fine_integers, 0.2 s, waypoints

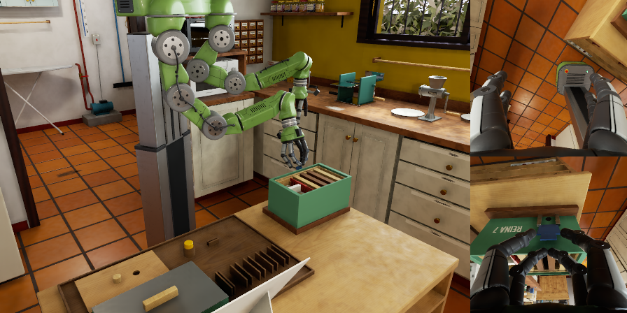R 479 54 155, 33 -21 -92, 54 84 0, 38, tips 19 -27 147, 18 27 147, -18 5 145, -18 -9 146. L 395 355 255, 0 0 -100, 0 -100 0, 126, tips 18 74 147, 18 -74 147, -18 -74 147, -18 74 147. Base. Camera 787 -1255 725, -38 85 -38, 92 40 -1
47947,5353,15549,7784,26324,-1593,3756,1866,-2690,14676,1842,2666,14658,-1842,547,14547,-1842,-900,14637,39460,35518,25547,31410,-8,-22,12610,1844,7400,14658,1842,-7407,14654,-1842,-7407,14654,-1842,7407,14654,0,0,0

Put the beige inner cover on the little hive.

46756,6053,15679,7792,26341,-1613,3749,1866,-2661,14677,1842,2655,14637,-1842,520,14549,-1842,-776,14600,39469,35509,25544,31419,-8,-21,12610,1844,7401,14657,1842,-7409,14653,-1842,-7409,14653,-1842,7409,14653,-17,4,4
